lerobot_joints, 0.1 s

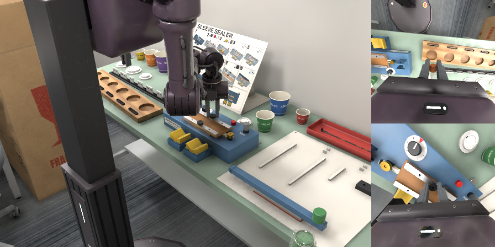R joints 0 -1 -44 89 71 -90 112, 363 -45 94, 0 0 -100, 64 -77 0, 21. L joints 57 88 -85 140 -72 -21 136, 249 294 241, 0 0 -100, 5 100 0, 17. Torso joints 947. Base. Camera -479 -870 779, 56 65 -52, 73 -68 -6
{"right_j1.pos": 0.5, "right_j2.pos": -0.6, "right_j3.pos": -43.6, "right_j4.pos": 89.2, "right_j5.pos": 71.3, "right_j6.pos": -89.7, "right_j7.pos": 112.4, "right_grip.pos": 19, "left_j1.pos": 57.4, "left_j2.pos": 87.8, "left_j3.pos": -85.1, "left_j4.pos": 140.0, "left_j5.pos": -72.3, "left_j6.pos": -21.5, "left_j7.pos": 135.6, "left_grip.pos": 15, "t1.pos": 947.0, "forward.pos": 0.0, "left.pos": 0.0, "turn_left.pos": 0.0}

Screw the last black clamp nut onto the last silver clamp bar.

{"right_j1.pos": 0.6, "right_j2.pos": -0.4, "right_j3.pos": -44.0, "right_j4.pos": 89.3, "right_j5.pos": 71.5, "right_j6.pos": -89.9, "right_j7.pos": 112.5, "right_grip.pos": 32, "left_j1.pos": 57.4, "left_j2.pos": 87.9, "left_j3.pos": -85.1, "left_j4.pos": 140.0, "left_j5.pos": -72.2, "left_j6.pos": -21.5, "left_j7.pos": 135.6, "left_grip.pos": 0, "t1.pos": 947.1, "forward.pos": -0.1, "left.pos": 0.0, "turn_left.pos": 0.0}
